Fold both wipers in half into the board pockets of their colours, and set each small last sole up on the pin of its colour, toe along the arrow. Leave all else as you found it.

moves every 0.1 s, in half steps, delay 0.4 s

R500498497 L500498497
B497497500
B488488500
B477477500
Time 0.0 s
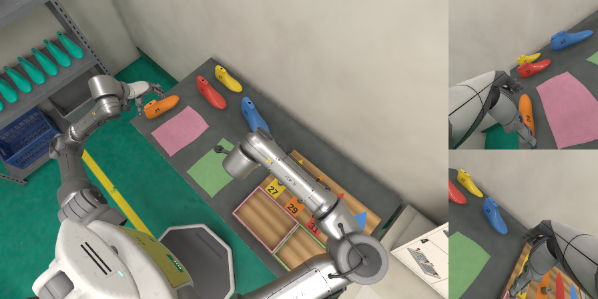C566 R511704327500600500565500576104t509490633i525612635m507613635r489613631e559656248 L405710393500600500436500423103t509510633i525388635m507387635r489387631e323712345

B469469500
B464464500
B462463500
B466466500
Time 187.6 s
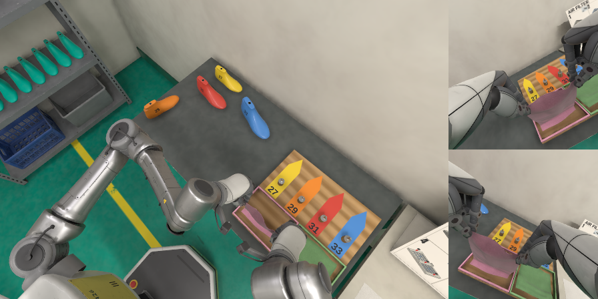C566 R522690263488598513573500568000t517543636i519556636m507549568r489547560e536637155 L499690287512598487427500431000t517457635i518444636m507452568r489453560e409668331

R492490496t503526490 L492490496t503475490
Rt503526490 Lt503475490
Rt503526490 Lt503475490
R497498500t503526490 Lt503475490
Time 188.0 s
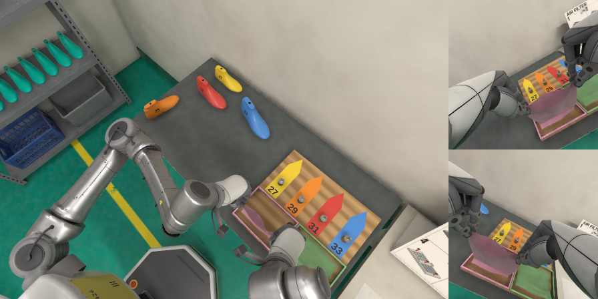C566 R520688261488598513573500568000t517543636i519556636m507549568r489547560e535636154 L497687285512599487427500431000t517457635i518444636m507452568r489453560e409666331

Rt503526490 Lt503475490
Rt503526490 L496498498t503475490
Rt503526490 Lt503475490
Rt503526490 Lt503475490
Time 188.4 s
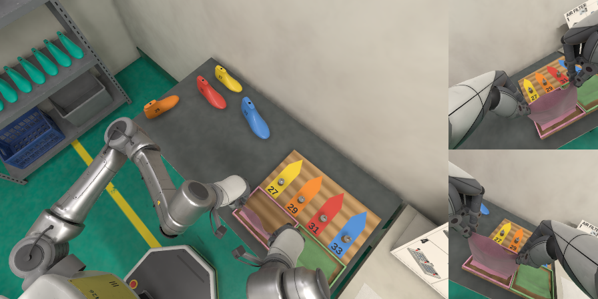C566 R520687260488598513573500568000t517543636i519556636m507549568r489547560e535635154 L496686285511599487427499431000t517457635i518444636m507452568r489453560e409666331

Rt503526490 Lt503475490
Rt503526490 Lt503475490
Rt503526490 Lt503475490
Rt503526490 Lt503475490
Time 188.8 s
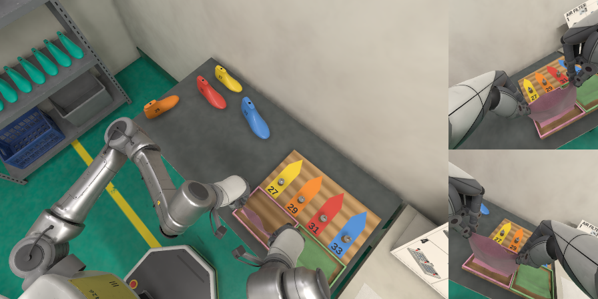C566 R520687260488598513573501568000t517543636i519556636m507549568r489547560e535635154 L496686285511599487427499431000t517457635i518444636m507452568r489453560e409666331

Rt503526490 Lt503475490
Rt503526490 Lt503475490
Rt503526490 Lt503475490
Rt503526490 Lt503475490
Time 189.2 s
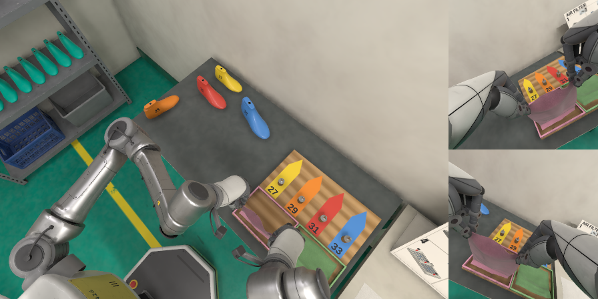C566 R520687260488598513573501568000t517543636i519556636m507549568r489547560e535635154 L496686285511599487427499431000t517457635i518444636m507452568r489453560e409666331

Rt503526490 Lt503475490
Rt503526490 Lt503475490
Rt503526490 Lt503475490
Rt503526490 Lt503475490
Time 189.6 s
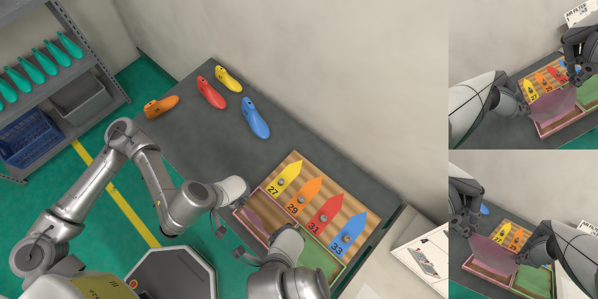C566 R520687260488598513573501568000t517543636i519556636m507549568r489547560e535635154 L496686285511599487427499431000t517457635i518444636m507452568r489453560e409666331

Rt503526490 Lt503475490
Rt503526490 Lt503475490
Rt503526490 Lt503475490
Rt503526490 Lt503475490
Rt503526490 Lt503475490
Rt503526490 Lt503475490
Rt503526490 Lt503475490
Rt503526490 Lt503475490
Rt503526490 Lt503475490
Rt503526490 Lt503475490
Rt503526490 Lt503475490
R496498498t503526490 Lt503475490
Rt503526490 L496498498t503475490
